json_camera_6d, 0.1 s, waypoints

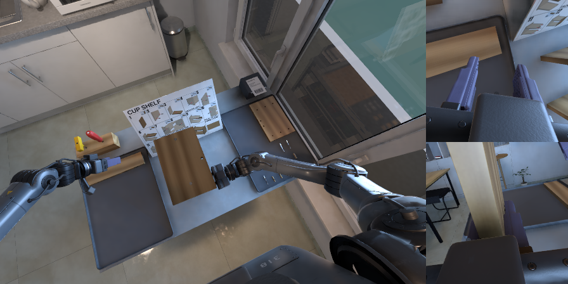R -60 177 753, -93 33 -16, -37 -88 31, 20. L -437 81 794, 29 -12 95, 95 -5 -29, 47. Base. Camera 965, 0 -33 -94
{"right": {"position": [-0.060, 0.177, 0.753], "rotation": [0.034, -0.341, -0.939, -0.367, -0.879, 0.306], "gripper": 0.020}, "left": {"position": [-0.437, 0.081, 0.794], "rotation": [-0.082, -0.992, -0.097, 0.955, -0.051, -0.293], "gripper": 0.047}, "base": [0.000, 0.000, 0.000]}

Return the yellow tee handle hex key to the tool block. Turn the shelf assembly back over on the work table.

{"right": {"position": [-0.060, 0.177, 0.753], "rotation": [0.025, -0.338, -0.941, -0.371, -0.877, 0.305], "gripper": 0.000}, "left": {"position": [-0.414, 0.078, 0.794], "rotation": [-0.004, -0.969, -0.248, 0.919, 0.094, -0.384], "gripper": 0.047}, "base": [0.000, 0.000, 0.000]}
